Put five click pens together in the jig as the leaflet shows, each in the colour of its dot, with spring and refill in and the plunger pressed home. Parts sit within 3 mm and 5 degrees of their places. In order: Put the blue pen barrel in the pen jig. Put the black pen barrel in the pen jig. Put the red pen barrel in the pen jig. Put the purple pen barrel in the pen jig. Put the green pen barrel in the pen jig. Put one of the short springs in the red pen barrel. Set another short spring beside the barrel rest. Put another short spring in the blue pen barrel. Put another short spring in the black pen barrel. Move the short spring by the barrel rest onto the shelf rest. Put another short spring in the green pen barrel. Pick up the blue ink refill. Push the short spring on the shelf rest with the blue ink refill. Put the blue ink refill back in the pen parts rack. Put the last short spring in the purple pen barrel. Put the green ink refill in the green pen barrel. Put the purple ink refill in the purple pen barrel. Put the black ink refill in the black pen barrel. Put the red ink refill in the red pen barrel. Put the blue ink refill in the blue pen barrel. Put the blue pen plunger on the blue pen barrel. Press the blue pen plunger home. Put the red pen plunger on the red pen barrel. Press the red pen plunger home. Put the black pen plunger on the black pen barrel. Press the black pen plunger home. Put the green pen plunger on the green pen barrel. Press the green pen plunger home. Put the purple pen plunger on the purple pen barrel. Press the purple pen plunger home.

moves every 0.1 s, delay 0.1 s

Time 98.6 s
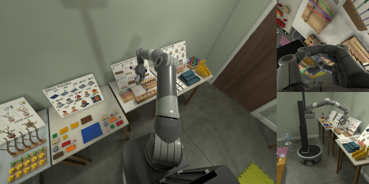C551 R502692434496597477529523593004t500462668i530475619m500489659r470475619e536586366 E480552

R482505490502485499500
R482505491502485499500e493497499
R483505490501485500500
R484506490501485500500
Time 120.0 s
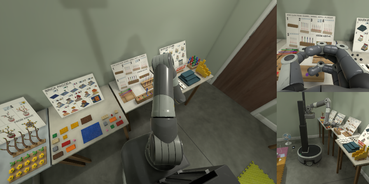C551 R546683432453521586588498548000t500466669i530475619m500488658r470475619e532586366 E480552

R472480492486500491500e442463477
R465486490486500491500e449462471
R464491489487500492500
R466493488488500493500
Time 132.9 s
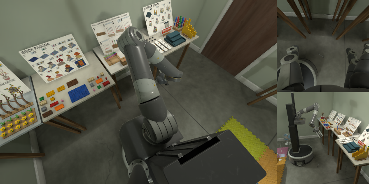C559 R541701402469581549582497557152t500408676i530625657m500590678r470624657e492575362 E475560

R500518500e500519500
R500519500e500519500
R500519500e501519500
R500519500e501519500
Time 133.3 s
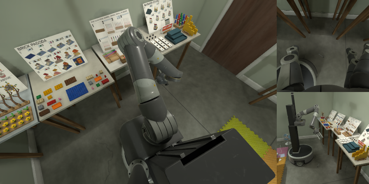C559 R541701402469581549582497557152t500408676i530625657m500590678r470624657e492576362 E475560

R500519500e500519500
R500517500e499518499
R500519500e500520500
R500519499e500519500
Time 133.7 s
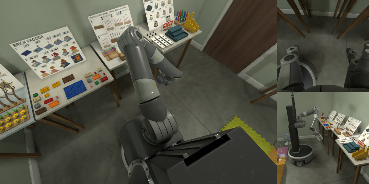C559 R541701402469581549582497557152t500408676i530625657m500590678r470624657e492575362 E475560

R500519500e500519500
R500518500e500519500
R500519500e500519500
R501519500e501519500
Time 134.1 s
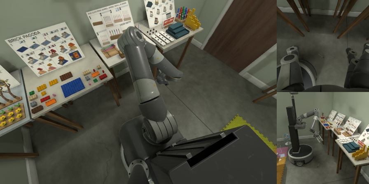C559 R541701402469581549582497557152t500408676i530625657m500590678r470624657e492575362 E475560

R500519500e500519500
R500519500e500519500
R500519500e500519500
R500518500e500519500
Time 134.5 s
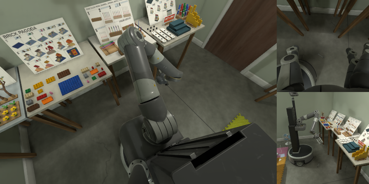C559 R541701402469581549582497557152t500408676i530625657m500590678r470624657e492575362 E475560

R500518500e500518500
R500518499e500518500
R500517500e500518499
R500520500e500520500
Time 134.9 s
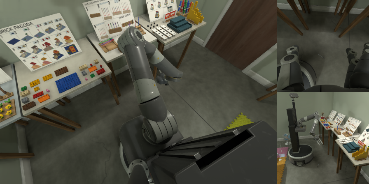C559 R541701402469581549582497557152t500408676i530625657m500590678r470624657e492575362 E475560

R500521500e500521500
R500520500e500520500
R500519500e500520500
R500520500e500520500
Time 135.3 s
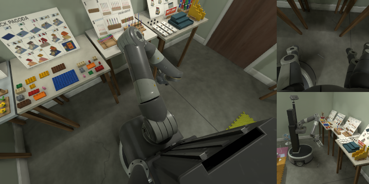C559 R541701402469581549582497557152t500408676i530625657m500590678r470624657e492576362 E475560

R500519500e500520500
R500518500e500518500
R500518500e500518500
R500518500e500519500
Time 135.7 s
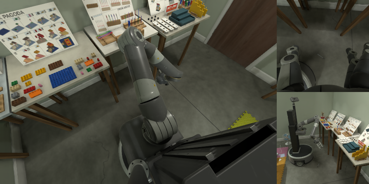C559 R541701402469581549582497557152t500408676i530625657m500590678r470624657e492575362 E475560

R500518500e500518500
R500516500e500517499
R500513500e499515497
R500510499e498512497
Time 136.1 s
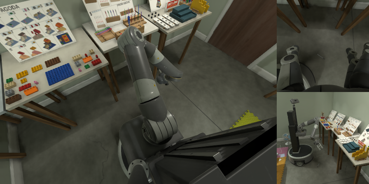C559 R541700402469581549582497557152t500408676i530625657m500590678r470624657e492575362 E475560

R500507500e499508499
hold
hold
R500501500
R500503500
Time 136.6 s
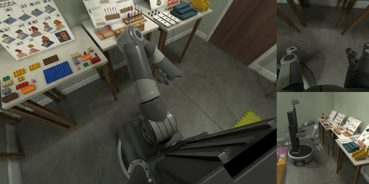C559 R541699402469581549582497557152t500408676i530625657m500590678r470624657e492575361 E475560

R500509500e500509500
R500517500e500517500
R500523499e501522501
R500525500e502524502
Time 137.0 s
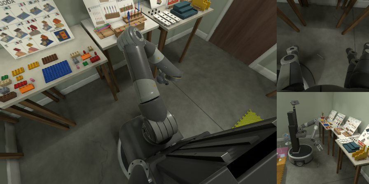C559 R541700402469581549582497557152t500408676i530625657m500590678r470624657e492575361 E475560

R500524500e501524501
R500522500e500522500
R500521500e500521500
R500521500e500521500
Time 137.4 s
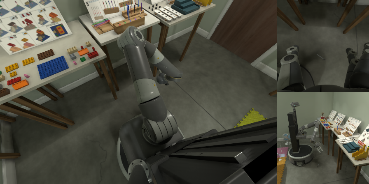C559 R541701402469581549582497557152t500408676i530625657m500590678r470624657e492576362 E475560

R500521500e500521500
R500519499e499520499
R500513500e498516497
R500505500
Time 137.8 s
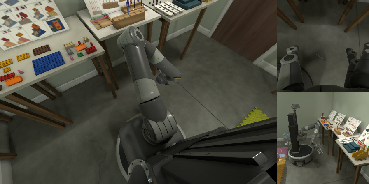C559 R541701402469581549582497557152t500408676i530625657m500590678r470624657e492576361 E475560

R500501500
hold
hold
hold
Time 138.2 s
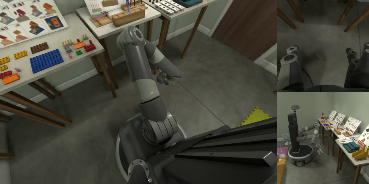C559 R541699402469581549582497557152t500408676i530625657m500590678r470624657e492575361 E475560

hold
R501501501
R502503502500500499500
R504506503500500498500
R506510505501501497500e504504503
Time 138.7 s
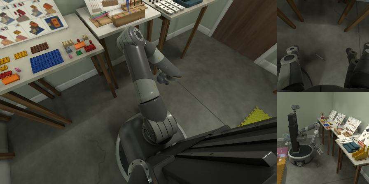C559 R542700403470582549582496557152t500408676i530625657m500590678r470624657e492575361 E475560

R509514506501501496500e507504504
R512516507501501495500e506507505
R513519508500501493500e505509506
R515522509500501492500e507510507
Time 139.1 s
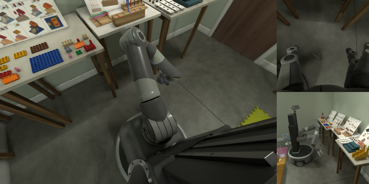C559 R546706406476583550582490556152t500408676i530625657m500590678r470624657e494578363 E475560

R516525509500502492500e509512508
R518528509500502492500e509514508
R519530508500502491500e510515508
R519534506499503490500e511516509
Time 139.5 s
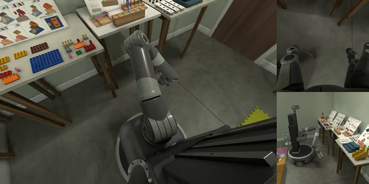C559 R554718410486585551581480555152t500408676i530625657m500590678r470624657e499583367 E475560

R519536504497503489500e512516509
R520538501496503489500e514517508
R521538499496505490500e515519508
R524538496497508489500e515520507
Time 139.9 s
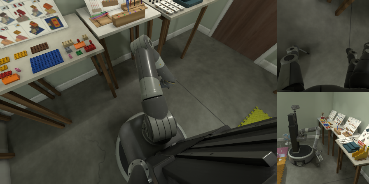C559 R563735411502588547580470552152t500408676i530625657m500590678r470624657e505591371 E475560

R528539491496512489500e516522507
R530538483495516490500e517523506
R527534480496521493500e517520505
R519529481498525497500e515517504
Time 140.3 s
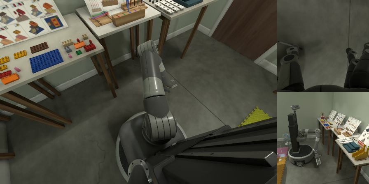C559 R576751406523589539584462538152t500408676i530625657m500590678r470624657e514599374 E475560

R510521486501529501500e512511503
R504517488503531503500e510508502
R500517488504532504500e511507501
R497517487504532506500
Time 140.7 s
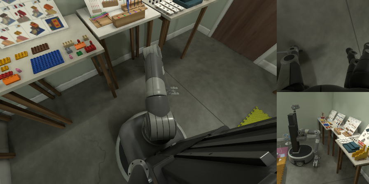C559 R581762399536589527593464497152t500408676i530625657m500590678r470624657e520607375 E475560

R492517486503531507500
R489516487502530508500e511506500
R484517487501529508500e513505500
R481516487501529509500
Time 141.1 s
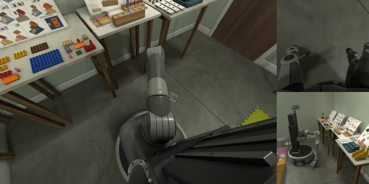C559 R577768392535592514584475452152t500408676i530625657m500590678r470624657e525608376 E475560

R479515489501528509500
R478514491501526509500
R476512494501524509500
R475511496501523509500
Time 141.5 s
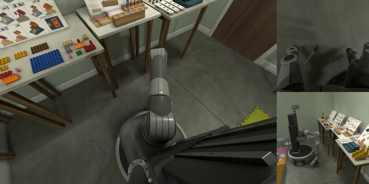C559 R567776386526596503559486420152t500408676i530625657m500590678r470624657e530611376 E475560

R476509498501521509500
R476507499501519509500
R478506500501517508500
R481505502500515507500
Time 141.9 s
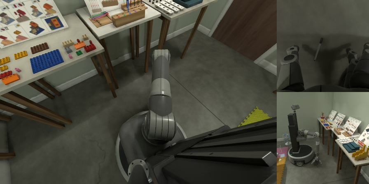C559 R556780385513599498532493406152t500408676i530625657m500590678r470624657e534613375 E475560

R483504503500512507500e507503499
R486502503501510506500e508502499
R489501502501508504500e507501499
R491501502500506503500e502501500
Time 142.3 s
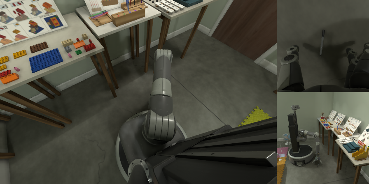C559 R549780386504600497515496401152t500408676i530625657m500590678r470624657e537613375 E475560

R495502500500504502500e502502500
R498500501e503500501
hold
hold
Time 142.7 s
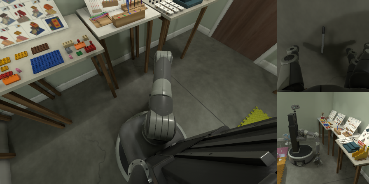C559 R546783386502600497510497401152t500408676i530625657m500590678r470624657e537615375 E475560

hold
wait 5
R501503500t500504500m500495500
R501506500t500511500m500488500
R501508500t500511500
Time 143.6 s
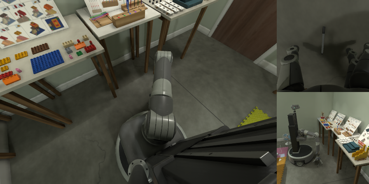C559 R546783386502600497510497401152t500408676i530625657m500590678r470624657e538616375 E475560

R501508500t500510499m500490499
R502508501500500501500t500508499m500490499
R501509500t500507499m500489499
R501510499t500506500m500488500
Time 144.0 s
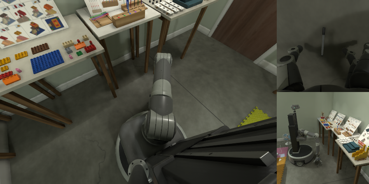C559 R547787387501600497510497401129t500422676i530625657m500574678r470624657e538619375 E475560

R501509500t500507499m500487500
R501509500t500507500m500487501
R501509500500501500500t500508499m500487500
R502509500t500508500m500488500
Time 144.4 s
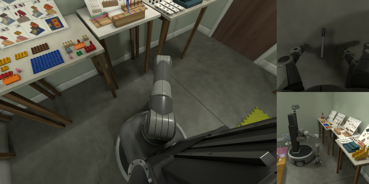C559 R547791386501600497510497401109t500428676i530625657m500561678r470624657e538624374 E475560

R502509499t500509500m500488495
R501507500t500510500m500488489
R501506500t500510500m500487483
R500505500t500510500m500489487
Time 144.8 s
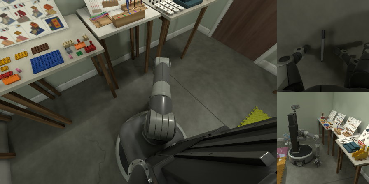C559 R548795386501600497509497400081t500438676i530625657m500543673r470624657e538627374 E475560

R500504501t500510500m500489493
R500502502t500512494m500490498
Rt500512489m500489499
Rt500512485m500494500
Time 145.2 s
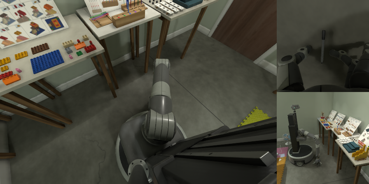C559 R548797386501600497509497400055t500450675i530625657m500529661r470624657e538629374 E475560

Rt500512487m500495500
Rt500510491
Rt500507496
Rt500506499
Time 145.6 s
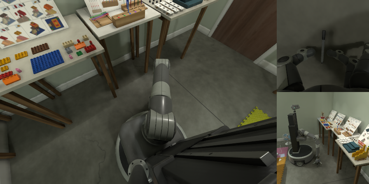C559 R548797386501600497509497400031t500466659i530625657m500521660r470624657e538629374 E475560

Rt500505501
Rt500507501
hold
R499503500t500501500m500499500
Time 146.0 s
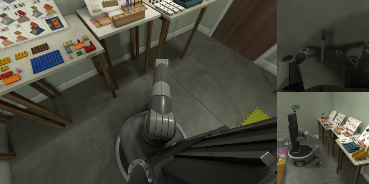C559 R548797386501600497509497400024t500473658i530625657m500521660r470624657e538629374 E475560

R499505499t500501499i500497503m500495498r500497502
R500506499i500500501m500499499r500501500
R500506500t500502500m500501500
R500506500i500501499
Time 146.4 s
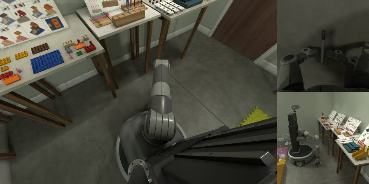C559 R548799386501600497509497400019t500475657i530624658m500518659r470623658e537631374 E475560

R501504500
hold
Ri500502498
R500500500
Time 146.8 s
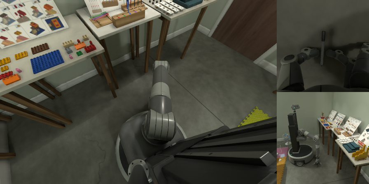C559 R548800386501600497509497400020t500477658i530622659m500520660r470625657e537633373 E475560

Ri500503497
hold
R500502500
R500504500
R499504500
R499502500
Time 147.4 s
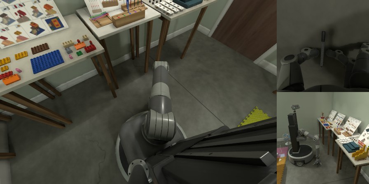C559 R548802386501600497509497400020t500477658i530622659m500520660r470625657e537634373 E475560

hold
hold
Rt500505500i500502498m500495500
hold
Rt500505500
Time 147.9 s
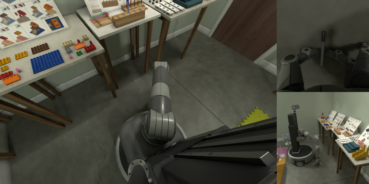C559 R548802386501600497509497400016t500479658i530622660m500518660r470625657e537635373 E475560

Rt500504500i500503497m500495500
Rt500503500m500495500
Rt500503500m500495500
Rt500504500m500495500
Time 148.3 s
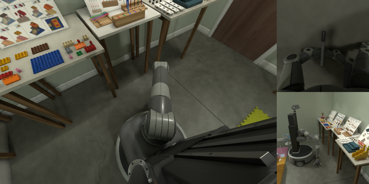C559 R548802386501600497509497400006t500483658i530621660m500512660r470625657e537635373 E475560

Rt500500499m500499499r500499501
Rt500501498i500501499m500496497r500495505
R500501500t500501498i500497503r500493506
Rt500503498i500494505m500495498r500493506
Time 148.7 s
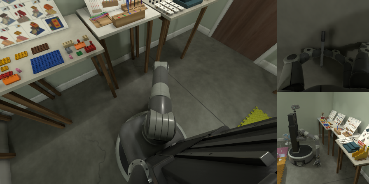C559 R548802386501600497509497400004t500483658i530620661m500511659r470623659e537635373 E475560

Ri500493505r500492506
Ri500493506m500497499r500492506
Rt500503499i500493505r500492506
Ri500492506r500492506
